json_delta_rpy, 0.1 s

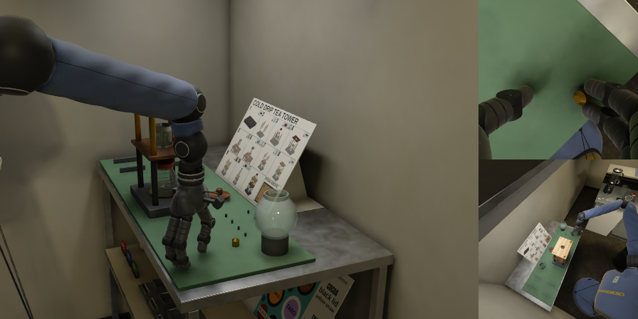R 666 -453 38, -1 0 -100, -72 -70 1, 60, tips 0 -42 176, 15 41 178, -15 41 178. Base. Camera 482 -1605 643, 24 92 -31, 97 -25 1

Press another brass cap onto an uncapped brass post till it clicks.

{"arm": {"position": {"x": -0.1, "y": 0.2, "z": -0.5}}}
